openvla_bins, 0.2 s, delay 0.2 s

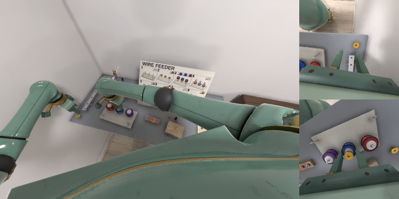R -203 47 641, 0 53 85, -90 -38 24, 39. L -451 69 605, 0 53 85, -91 -36 22, 38. Base. Head -15 58. Camera 641, 0 -53 -85

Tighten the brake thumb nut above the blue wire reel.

128 128 128 128 83 55 84 128 128 128 128 128 128 88 128 128 128 128 128
